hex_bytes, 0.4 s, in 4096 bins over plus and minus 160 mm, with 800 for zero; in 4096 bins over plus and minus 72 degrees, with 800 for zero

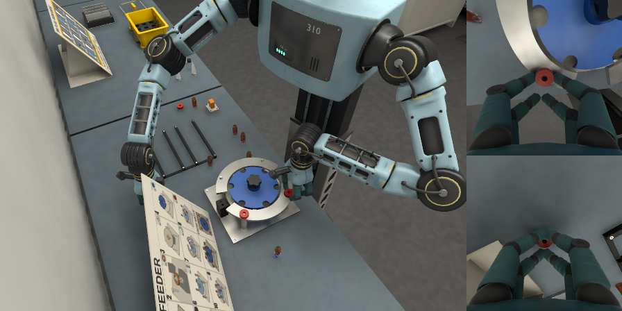R -271 876 569, 1 100 -1, 17 1 98, 0, tips 19 -2 130, 19 6 131, -19 3 130, -19 -5 130. L 170 811 557, 0 100 0, -31 0 95, 24, tips 19 20 130, 19 -20 131, -19 -14 130, -19 4 130. Base. Camera 1753, -1 76 65, 100 2 0

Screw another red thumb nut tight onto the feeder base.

800800800800800800FF18008008008008008008008008008008008008037E78097FF7FD8A6F078007A07DD8008917BE8008807BB8007837B9800800800
